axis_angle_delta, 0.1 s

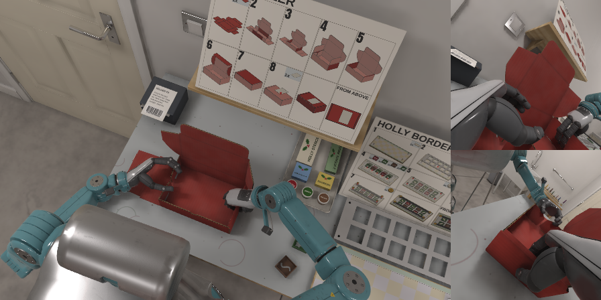R 394 -81 895, 0 0 -100, -7 100 0, 7, tips 16 38 121, 19 60 124, 5 60 123. L 378 127 935, 8 -99 -10, -98 -6 -19, 42, tips 20 -20 125, 21 -76 125, 5 -79 125. Base. Camera 24 -215 2281, 35 17 -92, 44 -90 0

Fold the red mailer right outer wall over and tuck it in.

right position: 0.2 0.1 -0.4; rotation: -0.24 -0.56 -0.79 0.2; gripper: 0.0; thumb: 0.5 2.8 -1.5; index: 0.1 -2.2 -1.1; middle: 0.0 -0.5 -0.3
left position: 0.0 0.0 -0.4; rotation: 0.03 -0.94 -0.33 0.1; gripper: 4.5; thumb: -0.5 0.2 -0.1; index: 0.0 0.0 0.1; middle: 0.0 0.1 0.0
base: 0.0 0.0 0.0
